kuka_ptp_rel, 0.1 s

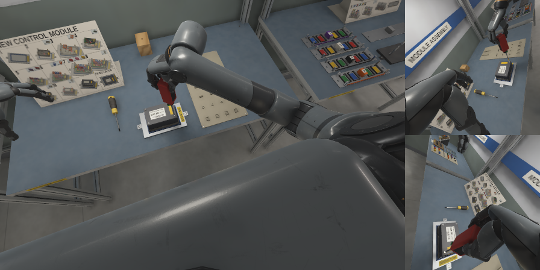R joints 25 32 -38 117 36 -75 10, 526 -37 1144, 1 -2 -100, 69 72 0, 36, tips 17 20 124, 26 72 125, 6 72 124, -15 69 121. L joints 9 109 -21 126 109 -33 -14, 489 328 1221, 0 0 -100, -77 64 0, 96, tips 17 16 120, 29 -109 121, 6 -110 123, -18 -110 119. Torso joints 906. Base. Head -20 66. Camera 106 -21 1637, 38 -14 -91, -35 -94 0

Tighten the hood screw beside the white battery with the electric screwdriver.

R: PTP_REL {A1 -0.23, A2 0.05, A3 -0.10, A4 -0.09, A5 -0.13, A6 0.32, A7 -0.09}
R: GRIP(20.6)
L: PTP_REL {A1 0.01, A2 -0.01, A3 0.01, A4 0.06, A5 -0.11, A6 -0.01, A7 0.12}
